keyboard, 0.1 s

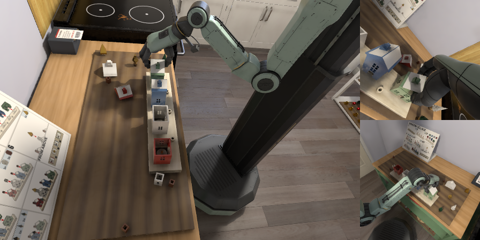R -14 556 726, -3 98 21, -99 0 -14, 54, tips 20 18 149, 31 91 150, 8 91 150, -13 52 67. Base. Camera 695, 12 78 61, 99 -15 0

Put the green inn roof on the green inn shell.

> x15
